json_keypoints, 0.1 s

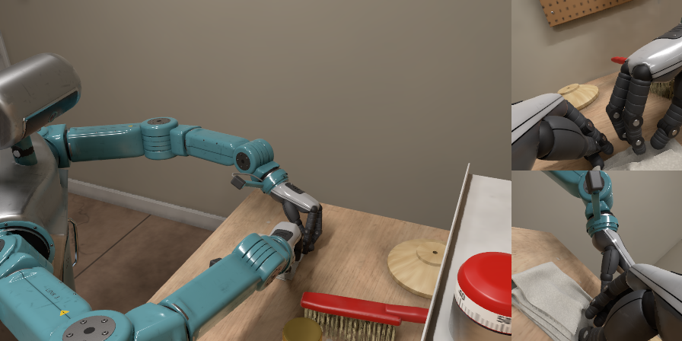R 600 -228 22, 27 30 -91, 61 68 41, 12, tips 15 33 125, 21 60 125, 4 60 125. L 647 -195 18, -11 -47 -88, -77 59 -22, 0, tips 14 -59 120, 23 -49 125, 5 -41 122. Camera 330 -939 642, 25 84 -48, 95 -31 -5
{"right": {"points": [567.0, -264.7, 131.8, 590.1, -239.1, 15.8, 609.5, -217.7, 28.7], "thumb": [15.1, 33.2, 124.5], "index": [20.7, 59.7, 125.2], "middle": [4.3, 60.0, 125.1]}, "left": {"points": [660.1, -138.6, 123.6, 639.6, -188.7, 16.1, 655.0, -200.6, 20.5], "thumb": [13.7, -59.3, 120.2], "index": [23.3, -48.8, 125.3], "middle": [4.7, -40.5, 122.0]}}

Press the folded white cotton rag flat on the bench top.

{"right": {"points": [565.8, -266.7, 130.4, 586.7, -243.5, 13.0, 610.2, -217.5, 28.5], "thumb": [15.0, 26.6, 125.7], "index": [20.6, 60.0, 125.3], "middle": [4.3, 59.9, 125.1]}, "left": {"points": [660.5, -138.8, 120.7, 639.8, -188.6, 13.1, 655.2, -200.5, 17.5], "thumb": [16.1, -57.2, 121.3], "index": [20.5, -39.2, 121.3], "middle": [4.7, -42.7, 123.5]}}
